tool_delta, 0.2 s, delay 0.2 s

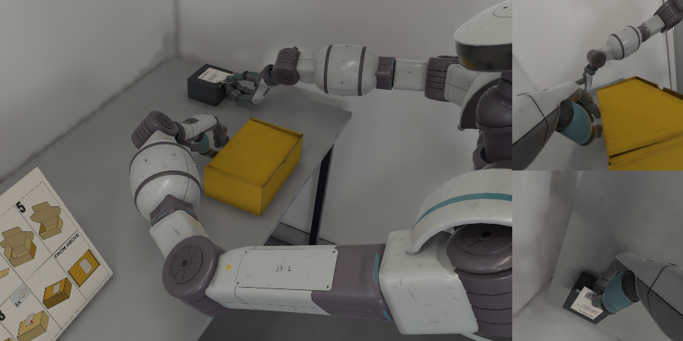R -39 932 1538, -84 9 53, 8 100 -4, 0, tips 21 51 153, 30 68 154, 5 67 154. L -69 930 1165, 35 91 20, -35 33 -88, 15, tips 20 -54 150, 30 -89 155, 6 -90 155. Base. Camera 1810, 3 65 76, 100 -4 0

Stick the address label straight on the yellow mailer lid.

R500494500491500499500t505536482i499476488m501488494 L500500500500500500499t500500500i500499500m500501500 B500500500
